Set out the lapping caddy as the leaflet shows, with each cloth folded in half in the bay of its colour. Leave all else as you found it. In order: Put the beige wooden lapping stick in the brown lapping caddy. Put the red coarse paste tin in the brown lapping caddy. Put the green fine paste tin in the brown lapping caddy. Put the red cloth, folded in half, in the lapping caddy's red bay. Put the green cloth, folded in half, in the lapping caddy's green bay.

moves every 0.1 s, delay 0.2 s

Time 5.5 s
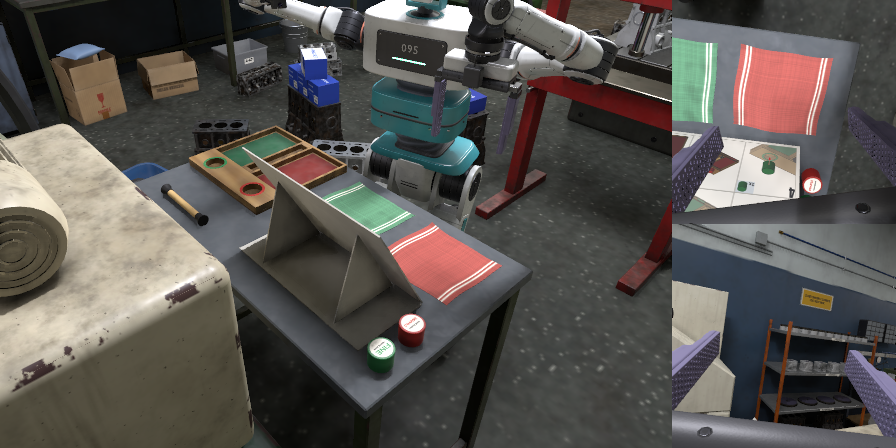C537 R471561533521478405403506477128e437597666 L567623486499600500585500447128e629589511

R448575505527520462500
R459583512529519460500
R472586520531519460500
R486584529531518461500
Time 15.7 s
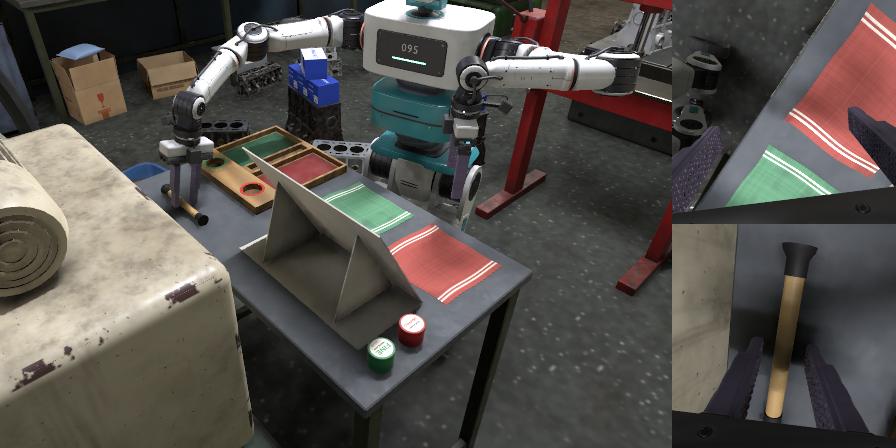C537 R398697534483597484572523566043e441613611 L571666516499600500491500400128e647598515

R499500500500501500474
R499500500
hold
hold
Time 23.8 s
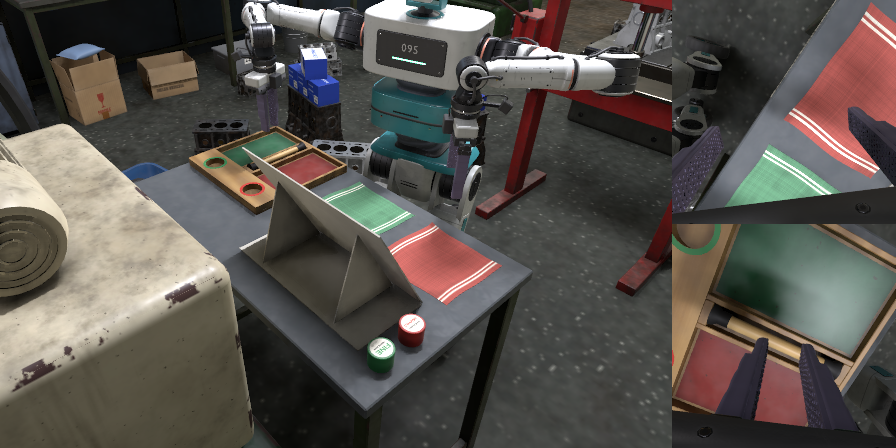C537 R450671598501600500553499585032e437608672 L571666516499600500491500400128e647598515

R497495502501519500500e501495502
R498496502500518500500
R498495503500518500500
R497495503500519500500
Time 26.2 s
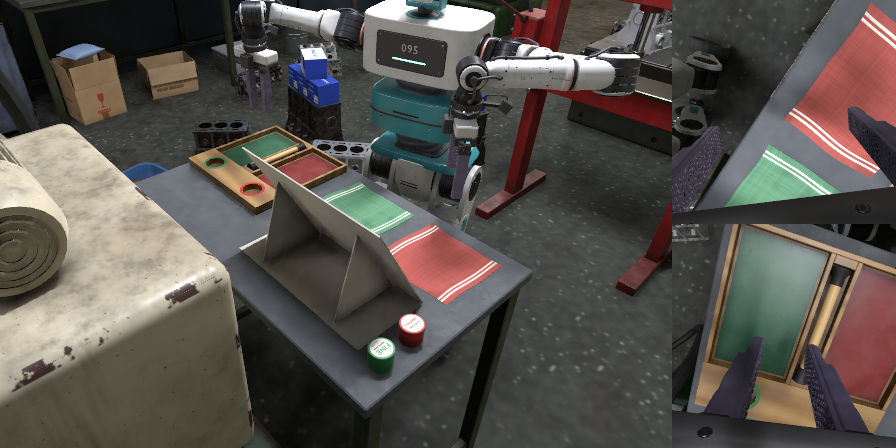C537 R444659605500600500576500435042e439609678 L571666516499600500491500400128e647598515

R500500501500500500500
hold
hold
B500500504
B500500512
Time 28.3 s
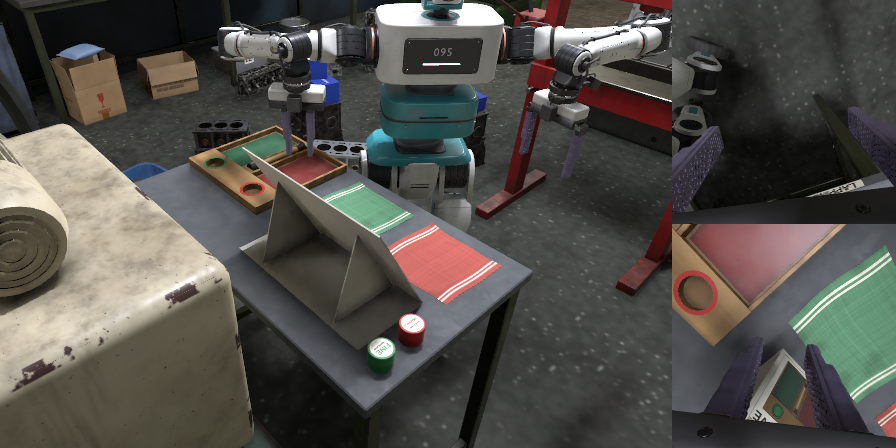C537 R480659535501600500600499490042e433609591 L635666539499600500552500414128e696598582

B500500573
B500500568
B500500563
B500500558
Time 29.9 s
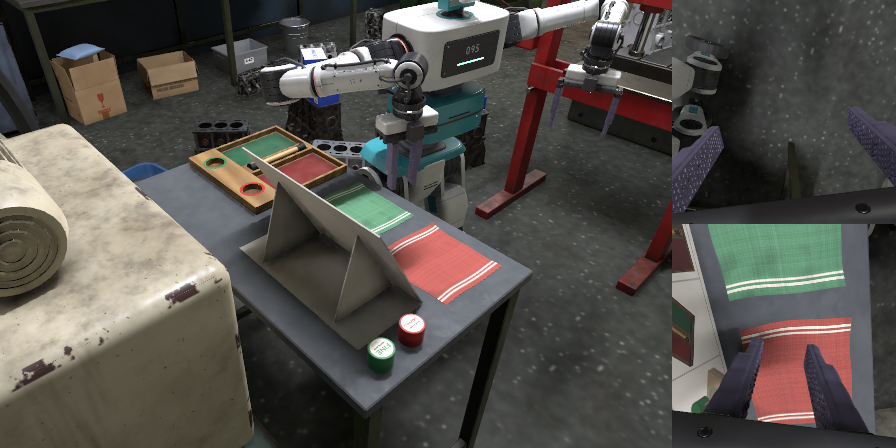C537 R540659499501600500591499542042e472609522 L672665581500600499588500453128e705598646

R500500499 B558500501
B559500500
B557500500
B552500500
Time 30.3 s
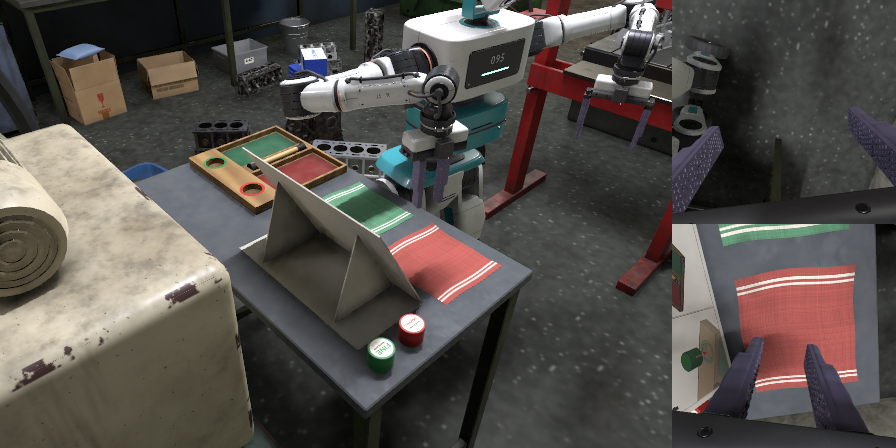C537 R552659481501600500591499542042e483609506 L684666563500600500588500453128e715598631

B544500500
B533500500
B520500500
B507500499
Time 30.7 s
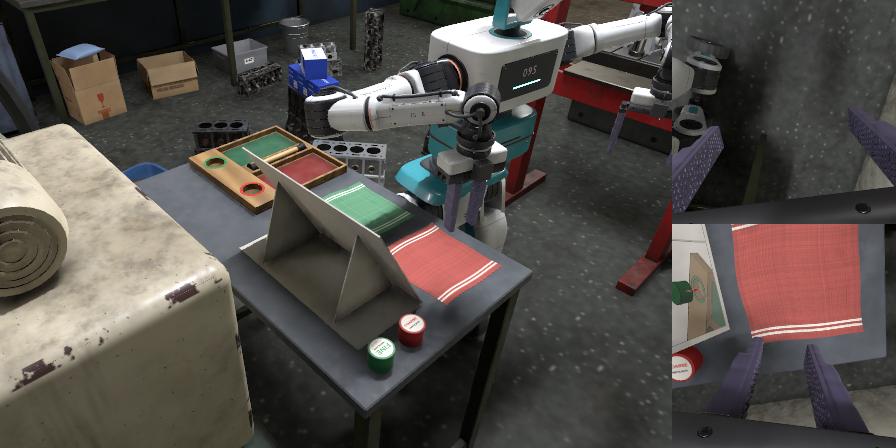C537 R565659461500600500591499542042e496609487 L698666543500600500588500453128e728598611

B500500488
B499500470
R499501500 L499500499 B500500454
R499501499 L499500498500501500500 B500500446
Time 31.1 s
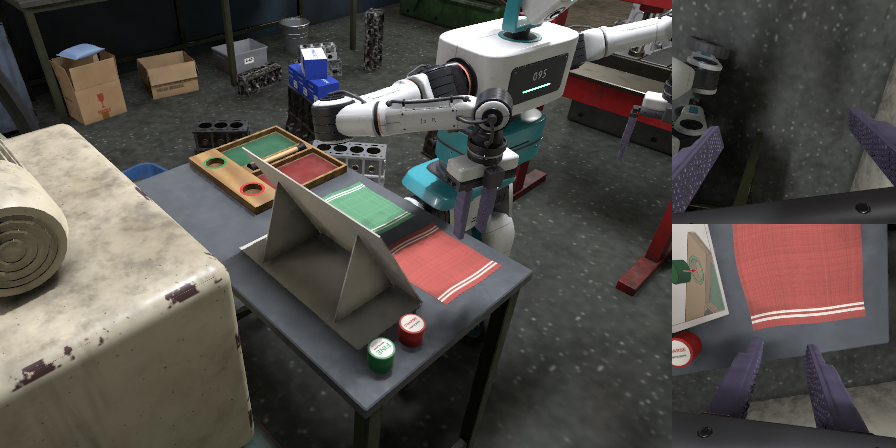C537 R567659458500600500591500541042e498609484 L700666538499600500587500451128e732598605

R499500500 B500500446
L500499500500500500500 B501500455
L501500500 B501500472
hold
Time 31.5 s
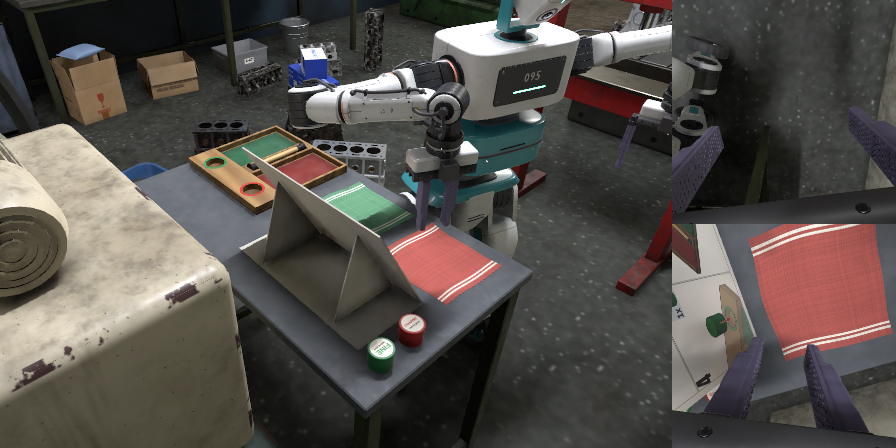C537 R548659465501600500597499526042e484610501 L692666523499600500578500438128e734598584

R502500500
hold
R500500500 L500500501
hold
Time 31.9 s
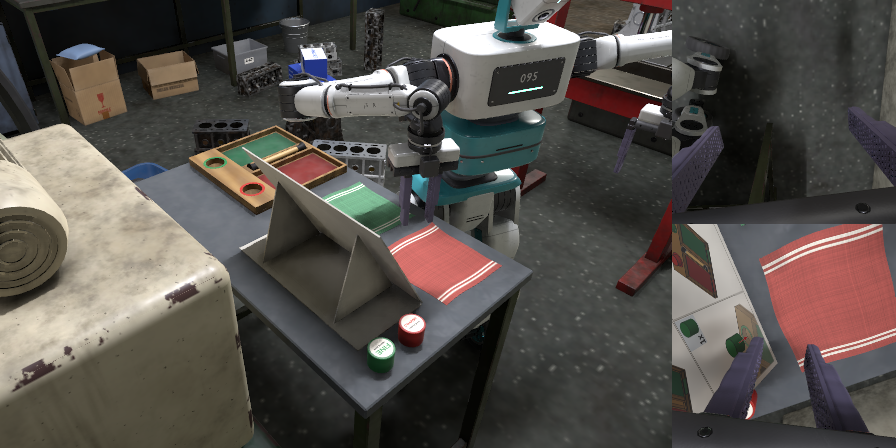C537 R542659467501600500598499521042e481610506 L689666518500600500575500434128e734598577

L500500500
hold
hold
R502502492501500500500
R505503482502500500500
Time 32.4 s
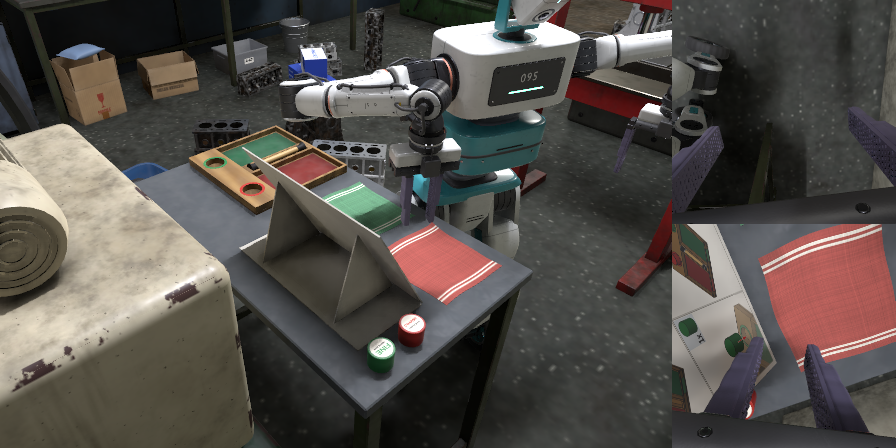C537 R543659467501600500598499521042e481609506 L689666518499600500575500434128e734598578

R508505471504500501500
R510507463505500501500
R512508458505500501500
R513509455505500502500
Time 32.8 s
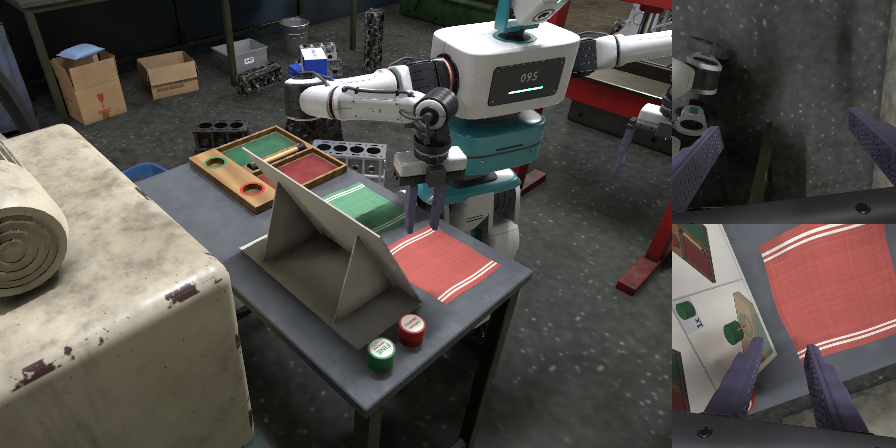C537 R545661459500600504598499521042e485606500 L689666518500600500575500434128e734598578

R509511454505500502500e537488468
R503514454506500501522
R490519460507500502500
R480525467509500502537
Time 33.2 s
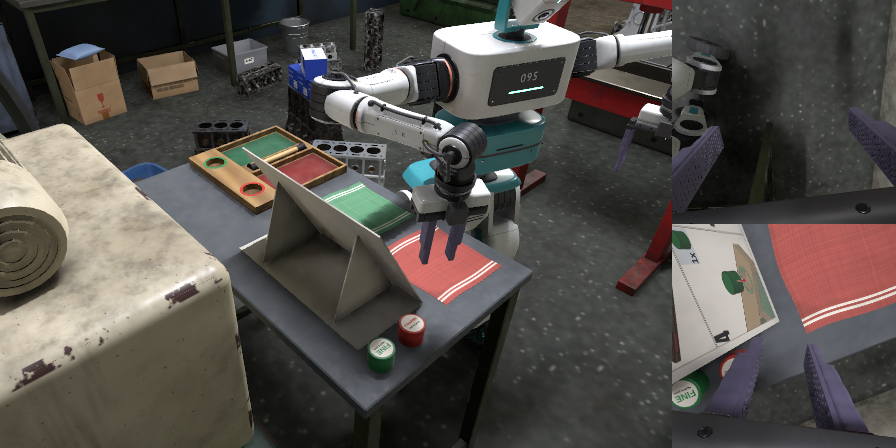C537 R550666437497599515598499521042e505600482 L689666518500600500575500434128e734598578

R477529475508500502500
R479531483506499502500
R486527491
R493520497500500501500
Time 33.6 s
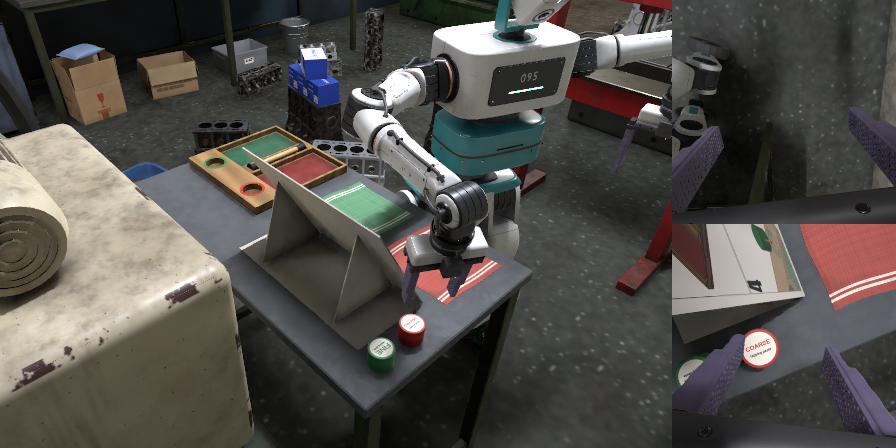C537 R543675425495596528598499521079e516604475 L689666518500600500575500434128e734598578

R496511500
hold
hold
hold
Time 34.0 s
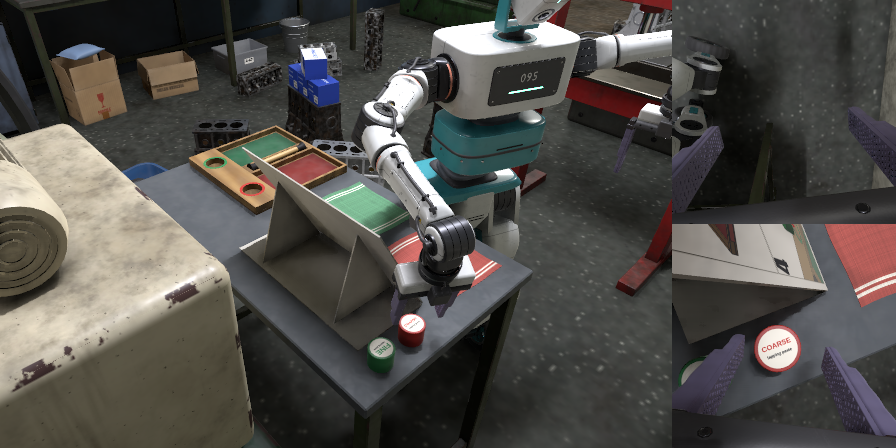C537 R539684423494595530598499522079e519609473 L689666518499600500575500434128e734598578

R499506499
R497511500
R497514500
R498515500e502502499
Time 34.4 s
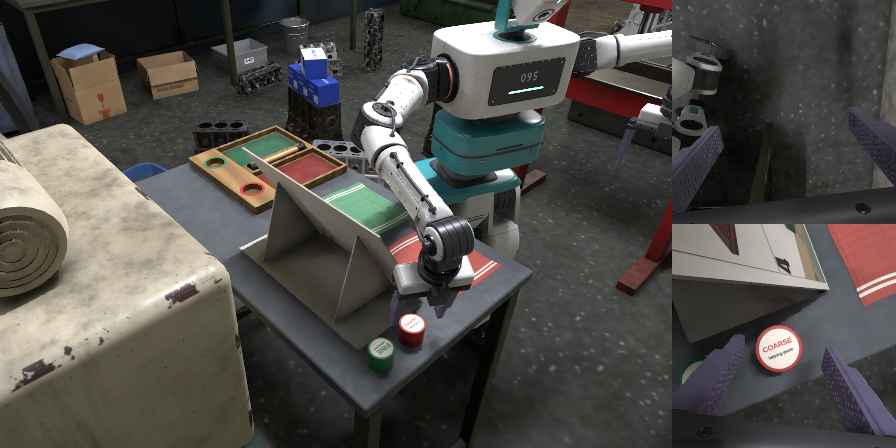C537 R539685423494595530598500522079e519610473 L689666518499600500575500434128e734598578

R500514501e502502499
R500512500500500500460
R499507500500499500460
R500502499500499500460
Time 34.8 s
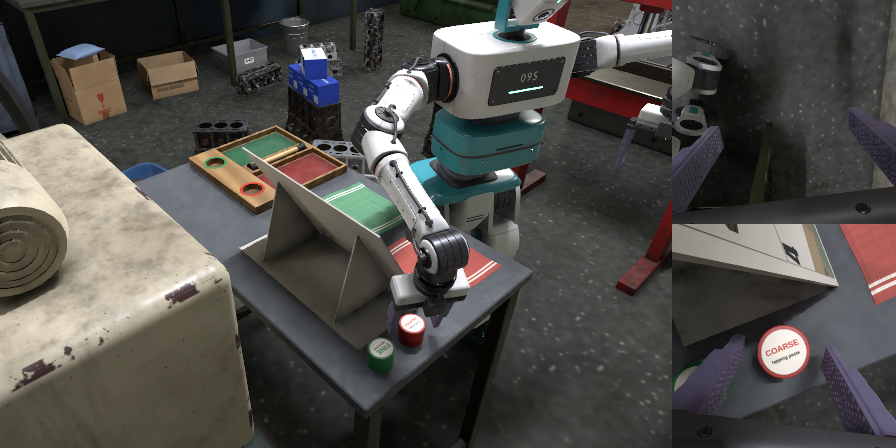C537 R538692423494595530598500522079e520612473 L689666518499600500575500434128e734598578

R500499500
R500499500500501500500
hold
hold
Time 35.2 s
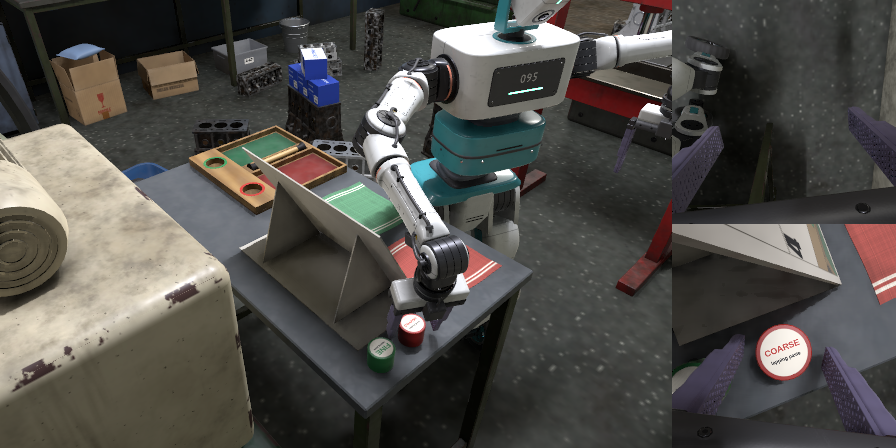C537 R538693423493595530597500523079e520613472 L689666518499600500575500434128e734598578

hold
R500500500500500500471
hold
hold
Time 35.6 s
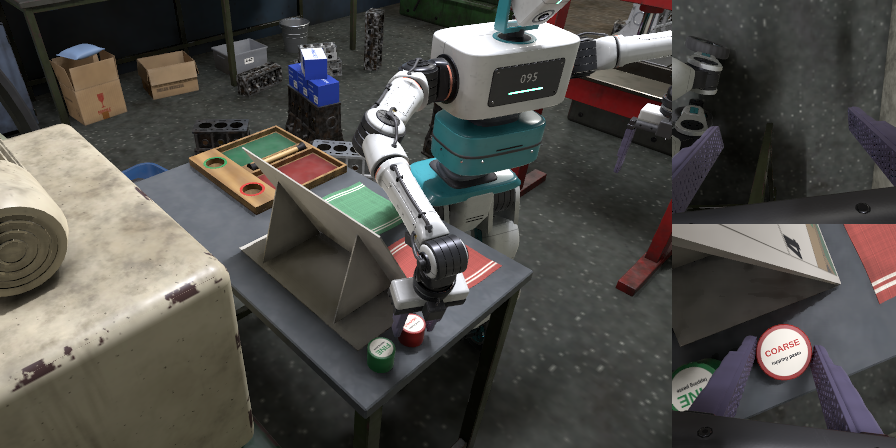C537 R538693423494595530598500522052e520613472 L689666518499600500575500434128e734598578

R500491501
R500480501500499500500
R504471502499496500500
R510468503498492499500
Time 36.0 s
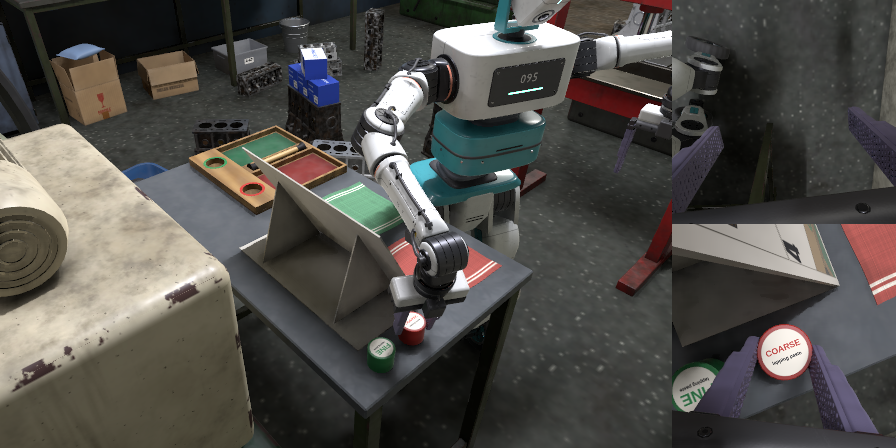C537 R538691423494595530598500522051e520612473 L689666518499600500575500434128e734598578

R515476504498487498500
R519488505498483497500
R520493506497482498500
R520493506497482498500e497492503
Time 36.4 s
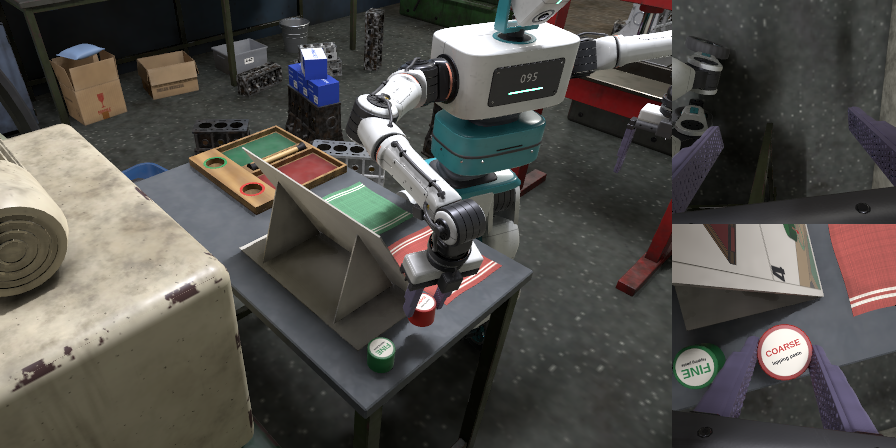C537 R543680425491596526593498537051e517606474 L689666518499600500575500434128e734598578

R520492509497483497500e496491503
R520493513497483497500e493494504
R518493520497482497500e488495507
R516492528498482497500e484494510
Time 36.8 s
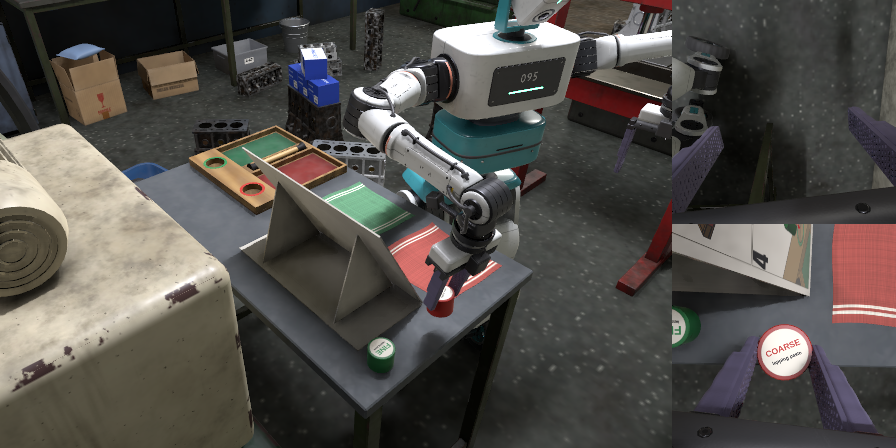C537 R552677428489598518579498561051e515603475 L689666518499600500575500434128e734598578

R512492539498483497500
R509492547498485497500
R505494550499488498500
R503495547500491499500
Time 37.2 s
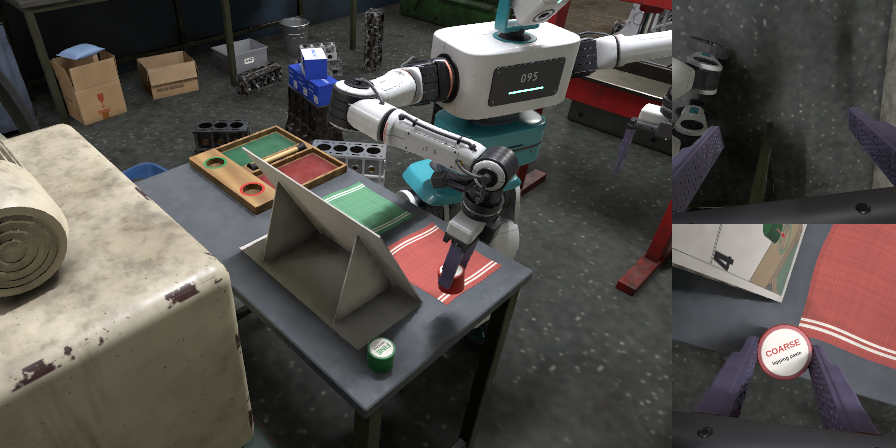C537 R558673443489599509559499581051e507601480 L689666518499600500575500434128e734598578

R501496536500494499500
R500497525500497499500
R500499513501499500500
hold
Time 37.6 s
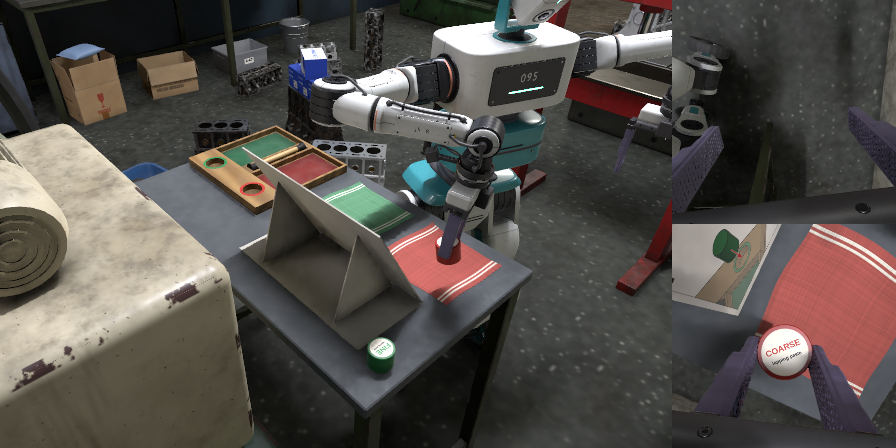C537 R559671461490599505548500587051e498602487 L689666518499600500575500434128e734598578

R500500500
hold
hold
B500500495
B500500485
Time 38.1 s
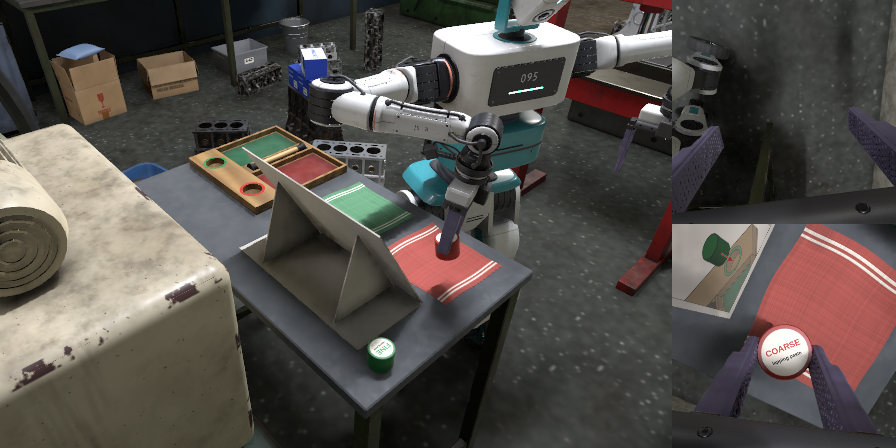C537 R559671463490599506548499588051e497602488 L689666518499600500575500434128e734598578

B500500473
R499500500 B500500463
B500500455
R499499501 L499500499 B500500447
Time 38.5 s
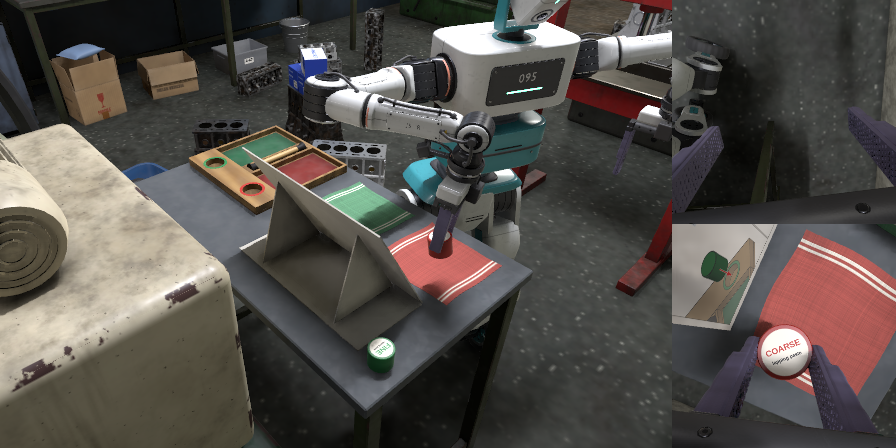C537 R552671465490599507553500585051e490602496 L685666513499600500571500430128e734598568

B500500439
B500500432
B500500428
B500500425
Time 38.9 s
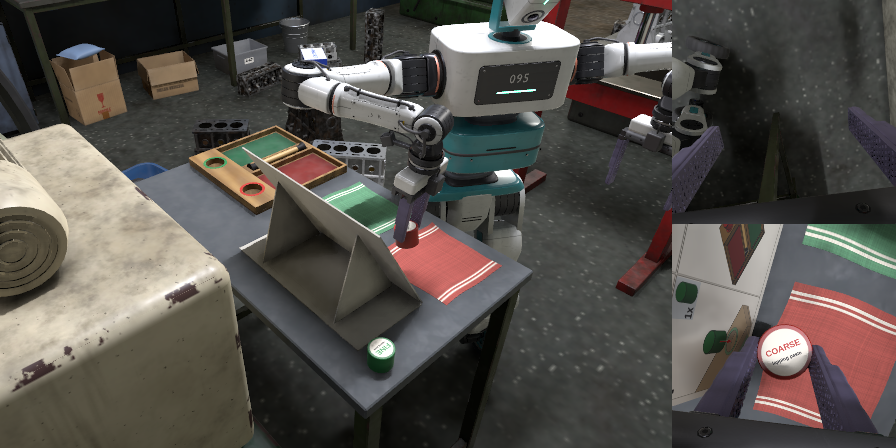C537 R536671474491599508565500576051e480602511 L674666501499600500560500420128e731598550

R500500500 B500500424
B500500424
B500500425
B500500428
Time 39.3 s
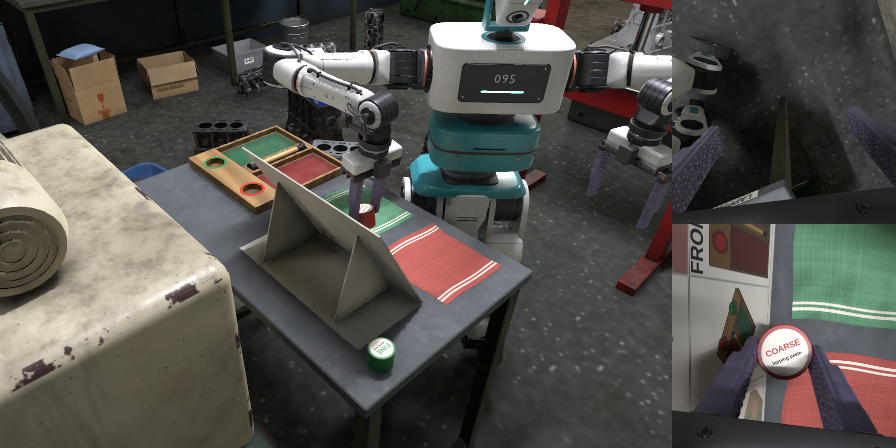C537 R513671491493599510581499559051e467603541 L654666485499600500540500408128e721598520

B500500432
B500500438
B500500445
B500500454
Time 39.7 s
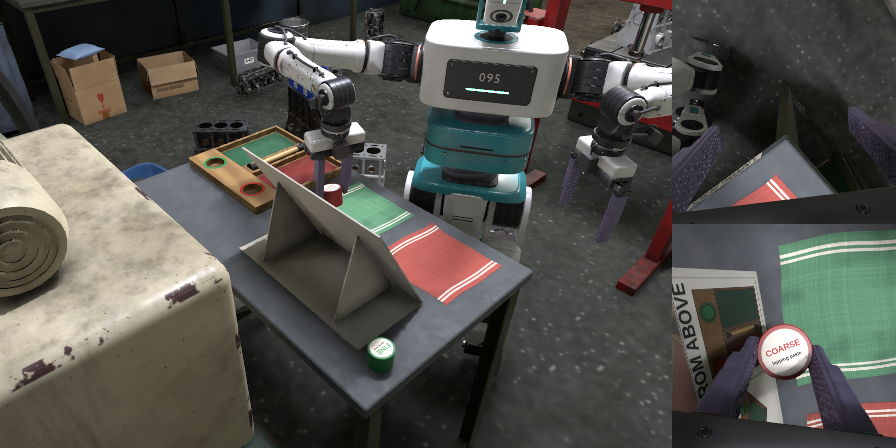C537 R495671513496599511592499539051e462603571 L632666475500600500518500402128e704598494

B500500463
L501500500 B500500473
R500499499 B500500483
R501499498 L501500500
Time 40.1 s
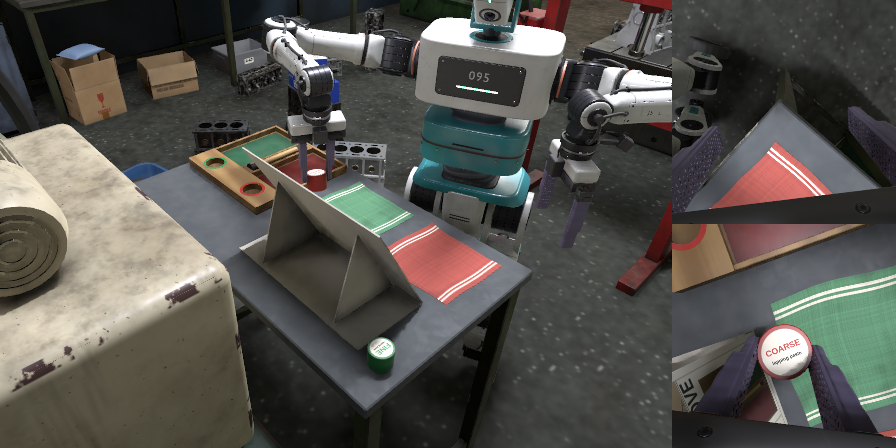C537 R487671529498599512597499525051e463603592 L616666472500600500503500400128e690598479

L501500500
hold
hold
hold
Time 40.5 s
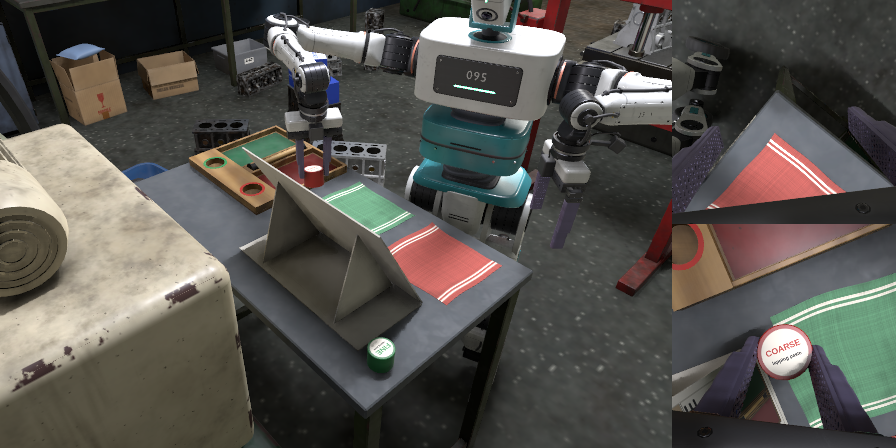C537 R486671532498599512598499522051e463602595 L613666471500600500500500400128e688598477

R493501503
R484503507
R473506512
R464508515
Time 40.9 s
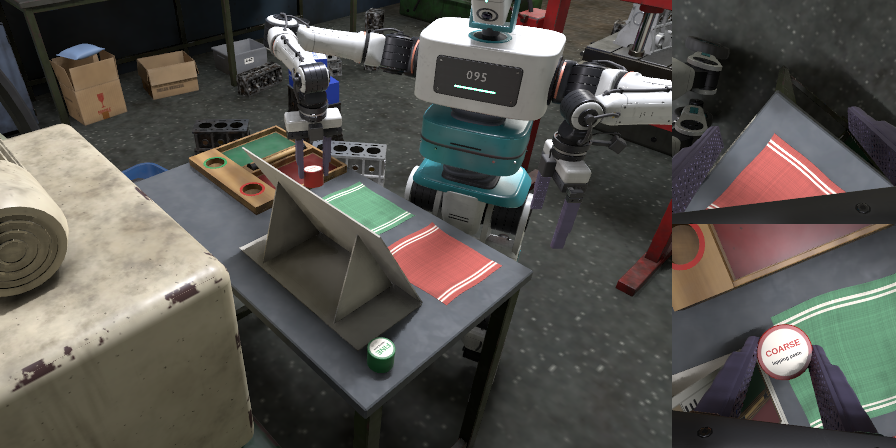C537 R484671532498599512598500522051e463603596 L613666471499600500500500400128e688598477

R459510516
R456511516
R456509518
R456508520
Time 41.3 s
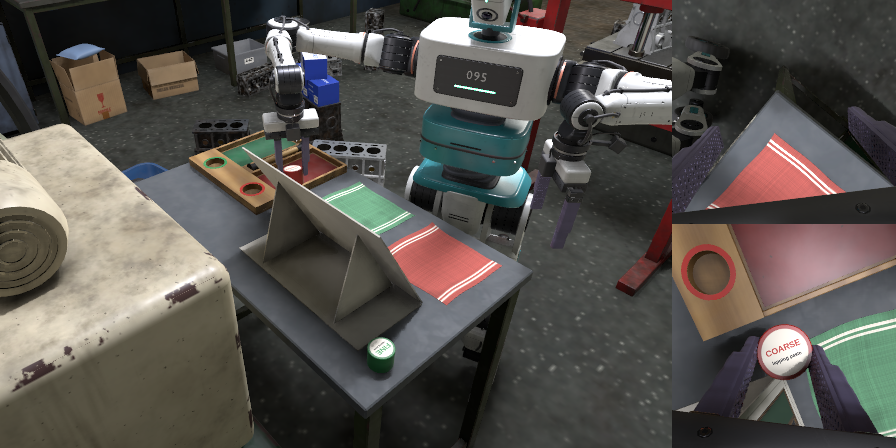C537 R469675538499599512598499522051e463607605 L613666471499600500500500400128e688598477

R458508519
R461508516
R473510512
R485510508
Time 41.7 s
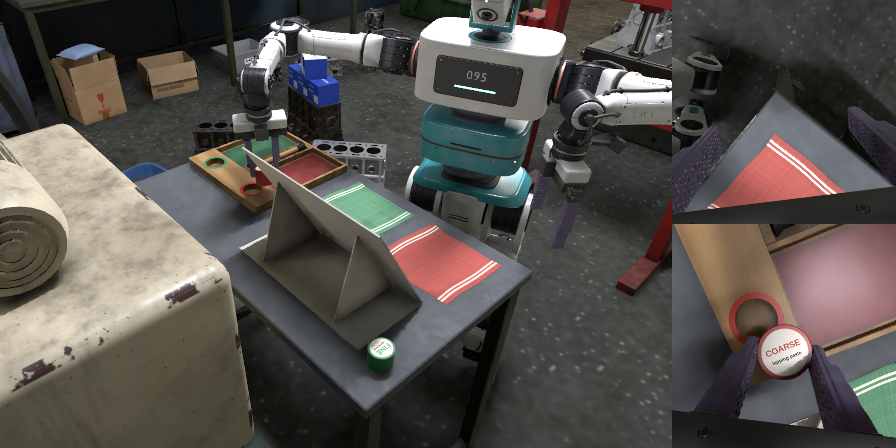C537 R448680548499599512598499522051e464611613 L613666471499600500500500400128e688598477

R493506503
hold
hold
hold
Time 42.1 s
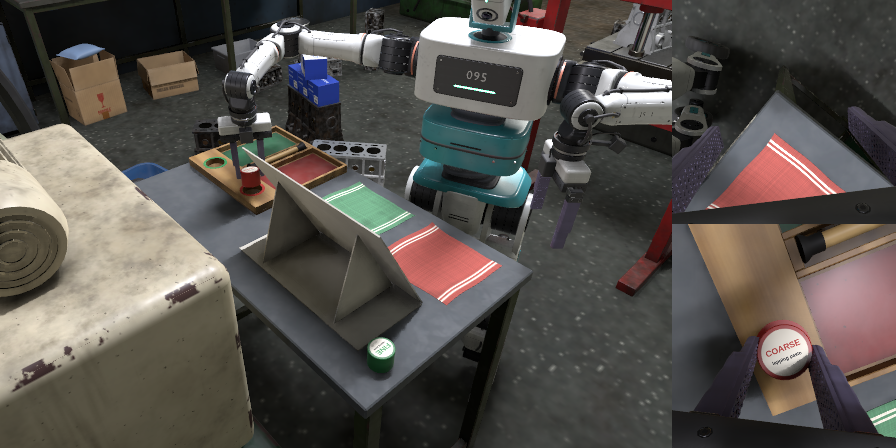C537 R441683550498599512598499522051e464612614 L613666471499600500500500400128e688598477

hold
hold
R501499499
hold
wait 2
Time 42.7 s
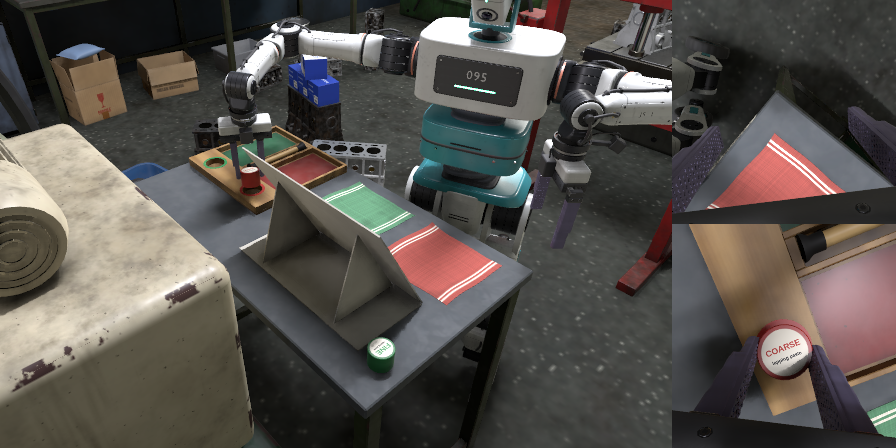C537 R441683550498599512598499522051e464612614 L613666471499600500500500400128e688598477

R500501500
R501503499
R501505499
R501505499
R500505500
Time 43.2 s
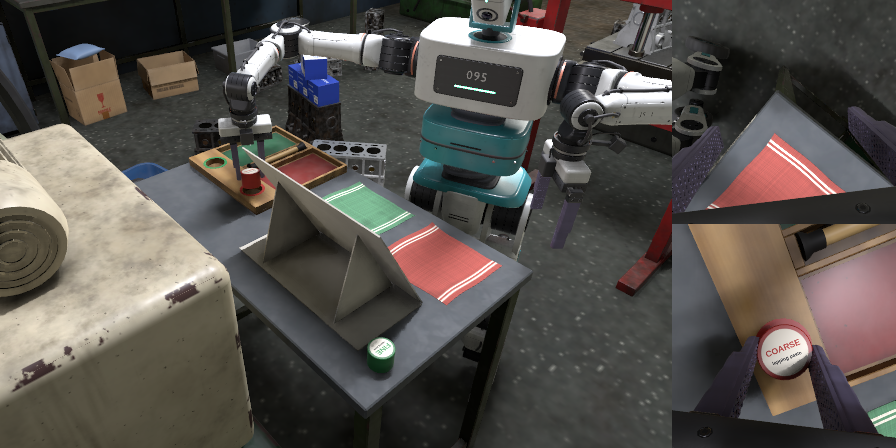C537 R442684550498599512598499522051e464612614 L613666471499600500500500400128e688598477

R500505501e501497499
R500504501501500501500
R500502500503500501500
R501502500504500501500
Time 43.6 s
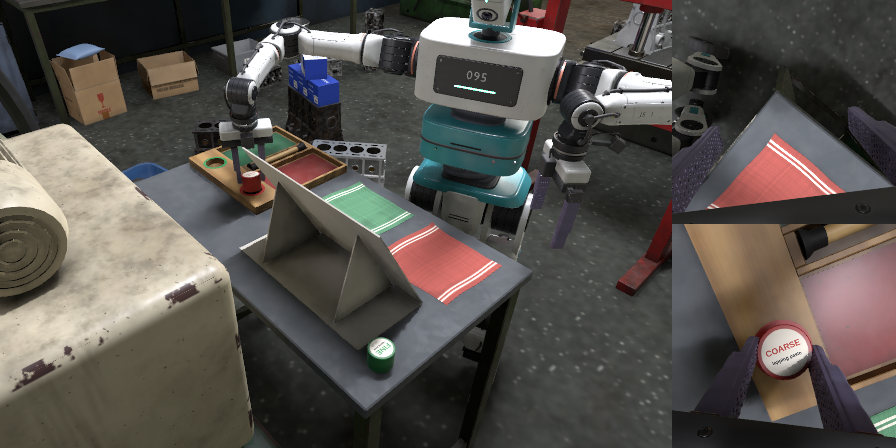C537 R442687550498599512598500522051e464612614 L613666471499600500500500400128e688598477

R500502499503501501500
R500502499503500501500
R500502499504500500500
R501503499504500501500
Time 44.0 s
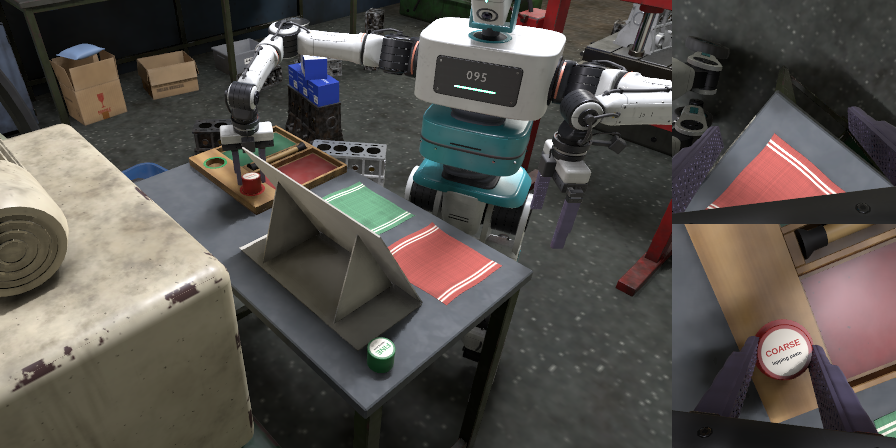C537 R442688550496598517598500522051e464611610 L613666471499600500500500400128e688598477

R501503499504500501500
R501503498504500501500
R500503498504500501500
R500502499504500501500
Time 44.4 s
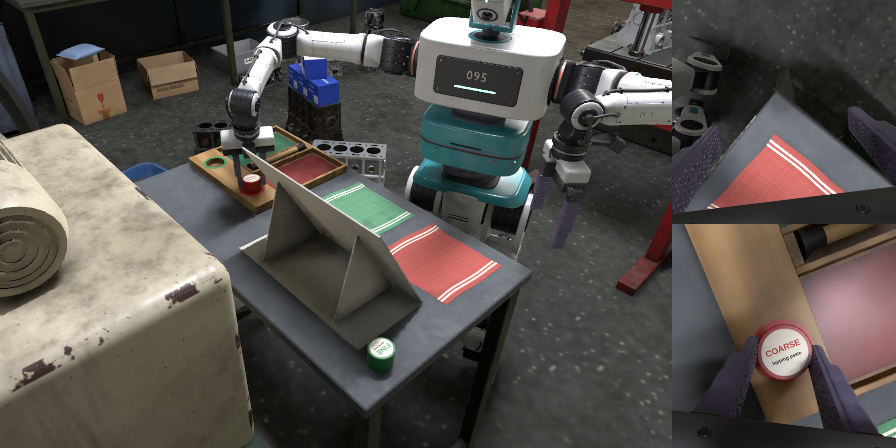C537 R442689549495597523598500522051e463610606 L613666471499600500500500400128e688598477

R500502499504500501500
R500502499503500501500
hold
R501500500
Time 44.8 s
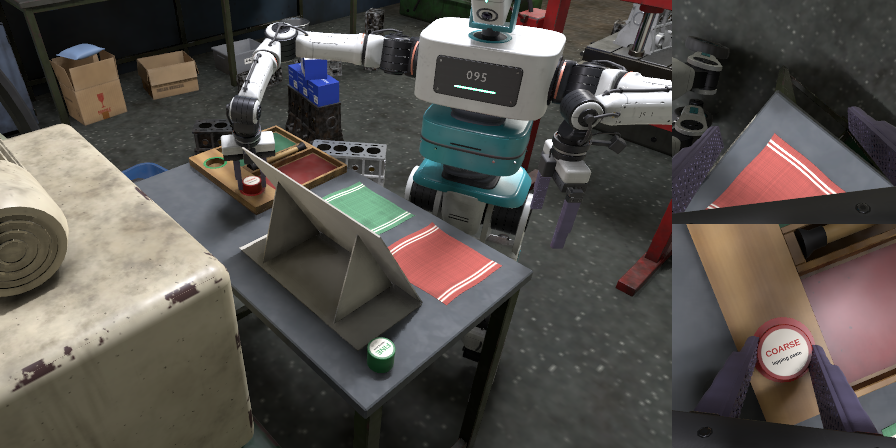C537 R442691549493595530598500522051e462610600 L613666471499600500500500400128e688598477

R501500500
hold
hold
R500500500501500500520
hold
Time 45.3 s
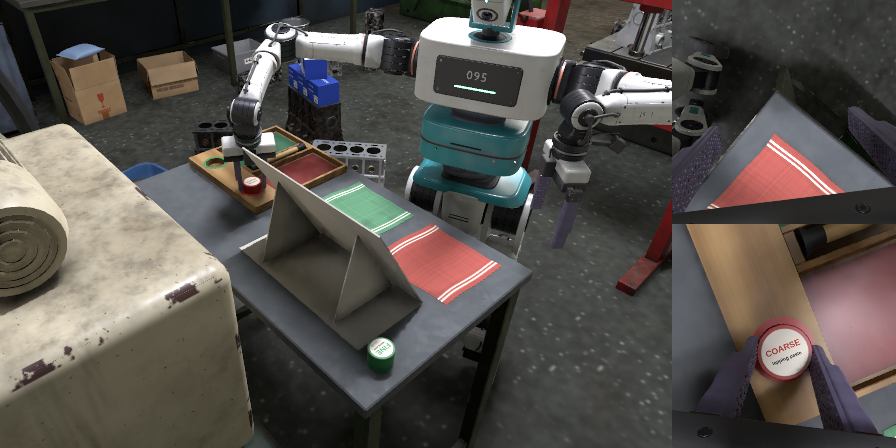C537 R442691549493595530598500522051e462610600 L613666471499600500500500400128e688598477

hold
hold
hold
hold
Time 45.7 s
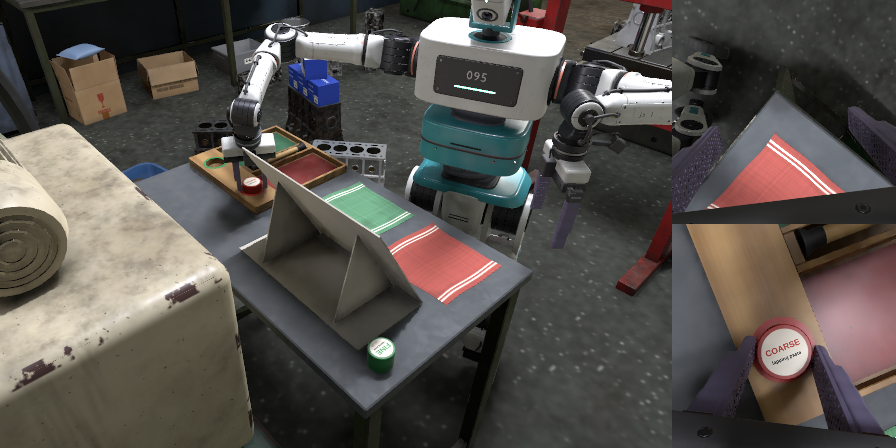C537 R442691549493595531598500522068e462610599 L613666471499600500500500400128e688598477

hold
R500493500
R500484500
R507475496499499499500
R516468490497498499500
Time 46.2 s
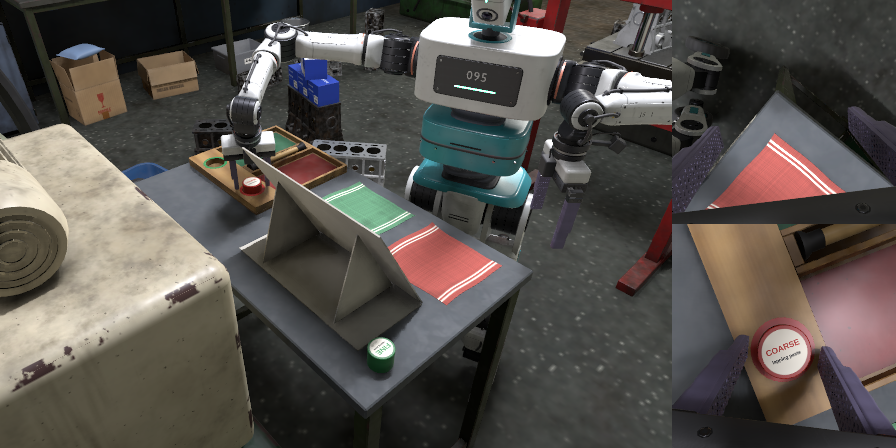C537 R442688549493595531598500522071e462609600 L613666471499600500500500400128e688598477

R529473484496497499500
R541485479495496498504e501491496
R547492475494495498500e500493492
R549493473494495497508e500493487
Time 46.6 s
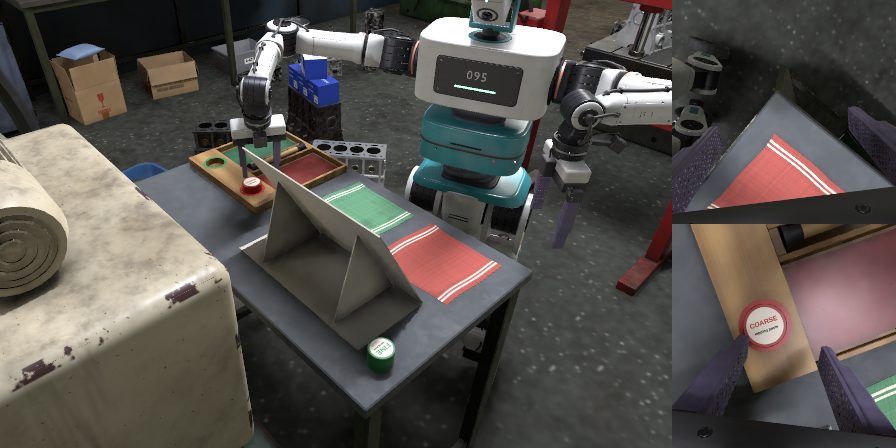C537 R455677542494597524596500526071e463606600 L613666471499600500500500400128e688598477

R549494472494495497500
R549494472494495497500
R548494474494496497500
R547494475494496497500
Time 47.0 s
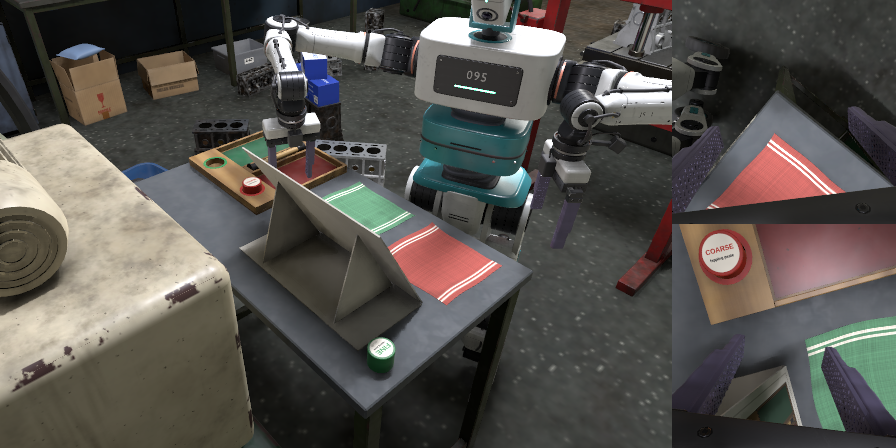C537 R474674531494599516594500533079e463604595 L613666471500600500500500400128e688598477

R539495480495496497500
R527496488496497498500e502494490
R515498494
R506499498
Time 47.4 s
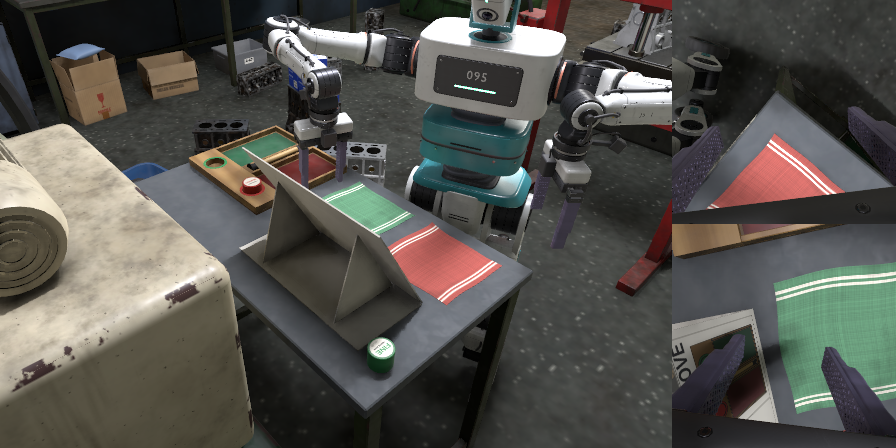C537 R494671522497600507592500539079e464600585 L613666471500600500500500400128e688598477

hold
hold
hold
hold
R499500500
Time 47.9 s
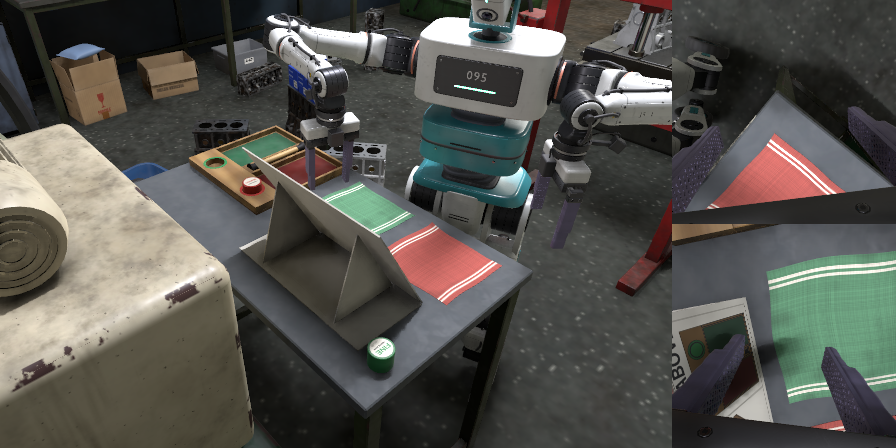C537 R495671521498600506592500539079e464600584 L613666471499600500500500400128e688598477

R499501500
hold
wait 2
B500500504
B500500512
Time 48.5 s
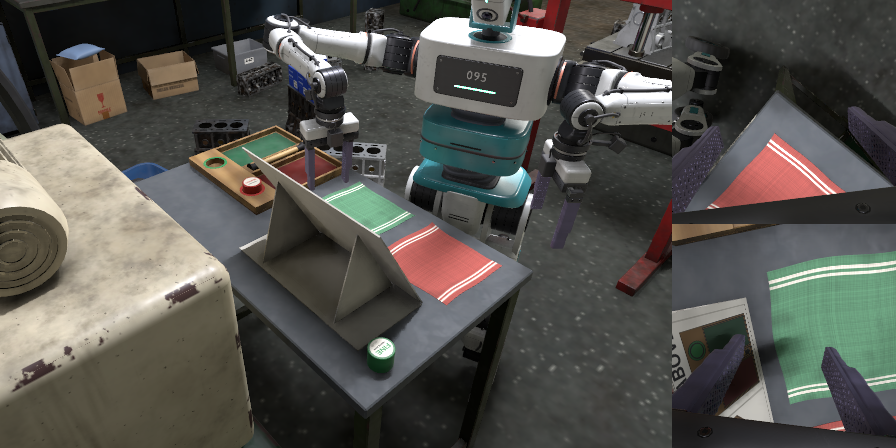C537 R495671521498600506592500539079e464600584 L613666471499600500500500400128e688598477

B500500522
L501500500 B500500532
B500500542
R500499499499499500500 L501500500 B500500551
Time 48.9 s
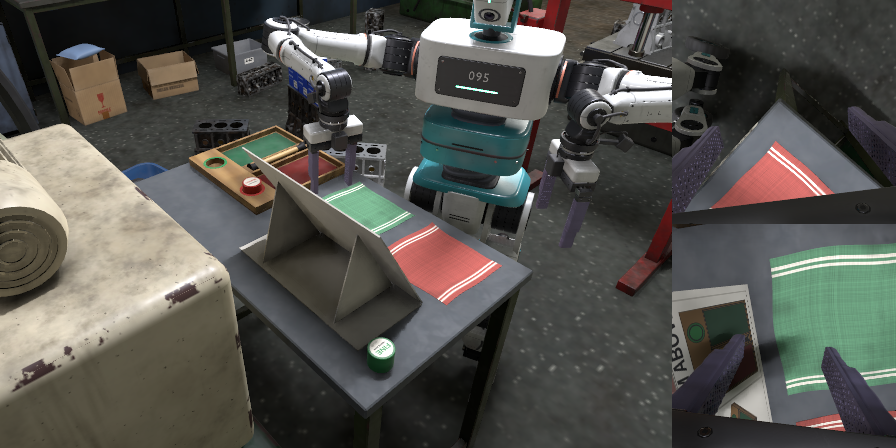C537 R498671516497600506590500544079e464600580 L618666472500600500505500400128e691598480

B500500558
R501500500500500500500 B500500564
B500500570
B500500574
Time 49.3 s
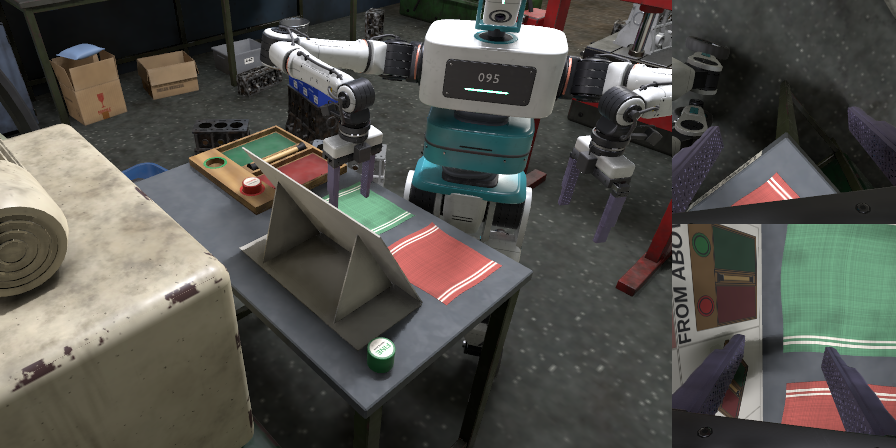C537 R510671500497600505581500559079e465600559 L636666477499600500522500402128e706598496

B500500576
R500500500 B500500576
B500500576
B500500575
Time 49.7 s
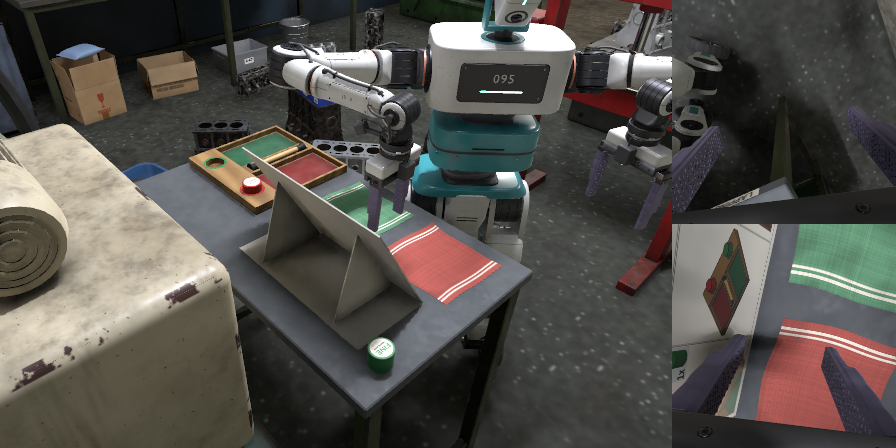C537 R531671481495600504565500576079e474600529 L659666488499600500544500410128e722598522

B500500571
B500500566
B500500560
B500500553
